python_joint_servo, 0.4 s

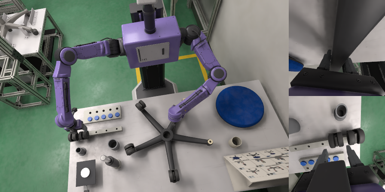R joints 145 46 -9 85 -22 -61 3, 477 -539 123, 1 0 -100, 1 -100 0, 61. L joints 73 25 84 87 -39 -135 -102, 405 135 28, -44 33 -83, -60 -80 0, 36. Torso joints 656. Base. Camera 862 -68 1211, -45 -3 -89, 13 99 -9
right.servo_j([2.534, 0.810, -0.162, 1.481, -0.377, -1.070, 0.056])
right.gripper.move(0.061)
left.servo_j([1.276, 0.442, 1.463, 1.516, -0.684, -2.356, -1.782])
left.gripper.move(0.036)
torso.move(0.656)
base.move(0.000, 0.000, 0.000)

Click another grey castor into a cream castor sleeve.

right.servo_j([2.437, 0.806, -0.111, 1.427, -0.365, -1.089, 0.034])
left.servo_j([1.277, 0.440, 1.461, 1.512, -0.680, -2.358, -1.782])
left.gripper.move(0.026)
